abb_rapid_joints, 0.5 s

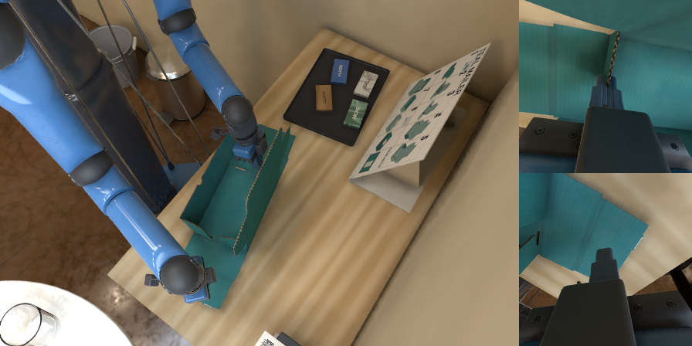R joints 22 -1 93 8 -98 -59, 392 -307 876, -5 17 -98, 62 -77 -16, 0. L joints -33 -12 100 -5 -77 37, 361 56 856, 21 -3 -98, 5 -100 4, 2. Torso joints 819. Base. Camera 667 -453 1912, -24 41 -88, 90 44 -4
T_ROB_R: MoveAbsJ [21.8,-1.2,93.5,8.1,-98.4,-59.4], vmax, fine, tool0;
T_ROB_R: g_MoveTo 0.0;
T_ROB_L: MoveAbsJ [-32.9,-11.5,99.8,-5.1,-77.1,36.5], vmax, fine, tool0;
T_ROB_L: g_MoveTo 2.1;
Set_torso [819.1];
Set_base [0.0,0.0,0.0];

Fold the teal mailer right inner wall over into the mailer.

T_ROB_R: MoveAbsJ [26.3,6.2,83.6,7.2,-99.7,-45.0], vmax, fine, tool0;
T_ROB_R: g_MoveTo 0.2;
T_ROB_L: MoveAbsJ [-30.3,-11.8,99.1,-1.8,-75.7,34.4], vmax, fine, tool0;
T_ROB_L: g_MoveTo 0.0;
Set_base [0.2,0.1,0.0];
